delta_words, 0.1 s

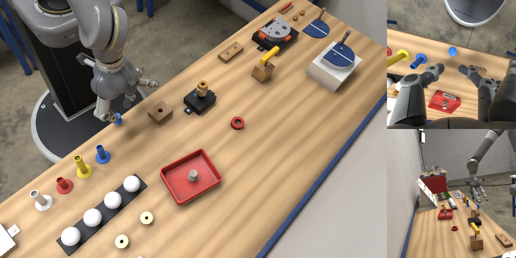R -135 709 476, 1 100 -1, 54 0 84, 32, tips 0 -29 176, 30 125 157, 0 26 178, -30 120 161. Camera 809, 8 86 51, 100 -9 0

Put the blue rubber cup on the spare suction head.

R left 15 down 19 away 12 tipaway 1 cw 1 close 1t500500500i500500500m500500500r500504497
